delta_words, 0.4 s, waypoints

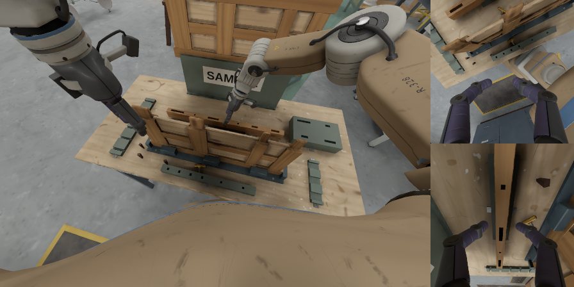R 53 524 433, -26 96 6, -25 0 -97, 50, tips 0 -34 146, 0 32 147. L -175 247 184, 3 100 0, 80 -2 -60, 37, tips 0 27 146, 0 -26 146. Base. Camera 610, 0 87 48, 100 0 0

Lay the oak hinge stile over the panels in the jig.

R left 10 down 43 away 3 tipaway 1 tipright 1t500500500i500500500 L right 0 tipaway 0 open 1i500500500 B500500500
